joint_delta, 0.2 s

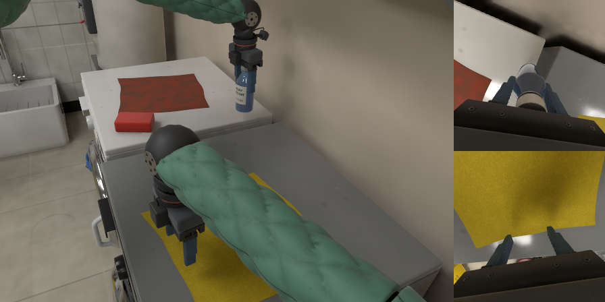R joints 83 8 -91 112 83 -91 99, 525 221 45, 0 0 -100, 11 -99 0, 70. L joints -59 128 36 69 118 -68 11, 893 667 117, 7 0 -100, 13 -99 1, 57. Torso joints 621. Camera 409 -194 560, 36 73 -58, 90 -43 3

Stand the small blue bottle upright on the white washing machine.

R500500500500500500499500 L488491501459505495477490
